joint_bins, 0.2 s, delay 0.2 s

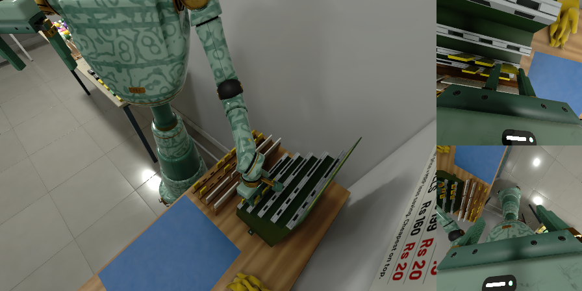R joints 122 25 -93 106 -96 112 -136, 343 -64 714, 0 0 -100, 0 -100 0, 110. L joints 20 19 3 68 36 -94 67, 463 441 244, 16 18 -97, 74 -67 0, 35. Torso joints 711. Base. Camera 728 337 959, -57 -4 -82, -3 100 -3

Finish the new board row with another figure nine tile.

128 128 128 128 128 128 128 255 127 128 128 129 128 128 128 0 128 128 128 128
